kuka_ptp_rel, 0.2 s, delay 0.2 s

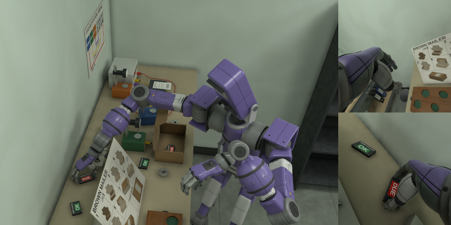R joints 105 79 -110 80 68 -28 48, 504 -540 16, 5 9 -99, 89 -46 1, 75, tips 15 1 125, 21 89 125, 4 92 125, -12 91 122. L joints 100 33 -41 124 56 -93 43, 487 39 378, 33 -18 -93, -82 44 -37, 40, tips 15 -19 125, 21 -74 125, 4 -74 125, -12 -75 121. Torso joints 458. Base. Camera 1267 471 1425, -64 -45 -62, -61 79 5

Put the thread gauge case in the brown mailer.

R: PTP_REL {A1 1.92, A2 0.34, A3 -1.86, A4 0.70, A5 -1.13, A6 -0.05, A7 1.78}
R: GRIP(59.7)
L: PTP_REL {A1 0.42, A2 -0.10, A3 0.12, A4 -0.02, A5 0.18, A6 -0.25, A7 0.06}
L: GRIP(40.0)
SET_torso({t1 -1.4})
